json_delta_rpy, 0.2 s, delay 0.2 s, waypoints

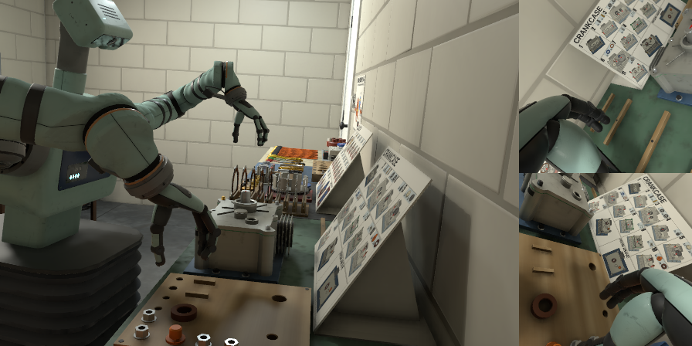R 477 -299 1004, 1 0 -100, 65 76 1, 52, tips 12 9 105, 20 74 106, 5 72 105. L 364 360 1093, 1 0 -100, -98 19 -1, 66, tips 13 0 105, 20 -79 106, 5 -78 105. Camera 741 -872 1241, -26 95 -18, 96 28 6

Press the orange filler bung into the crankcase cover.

{"right": {"position": {"x": -1.3, "y": -14.4, "z": -30.5}, "rotation": {"roll": -0.2, "pitch": 0.1, "yaw": 3.9}, "grip": 0.44, "thumb": {"thumb_x": 0.0, "thumb_y": 6.0, "thumb_z": 0.0}, "index": {"index_x": 0.0, "index_y": -10.0, "index_z": 0.0}, "middle": {"middle_x": 0.0, "middle_y": -12.0, "middle_z": 0.0}}, "left": {"position": {"x": 0.5, "y": -0.2, "z": -0.2}, "grip": 0.83, "thumb": {"thumb_x": 0.3, "thumb_y": 0.4, "thumb_z": 0.1}, "index": {"index_x": 0.0, "index_y": -0.1, "index_z": 0.0}, "middle": {"middle_x": 0.8, "middle_y": -0.1, "middle_z": 0.1}}}
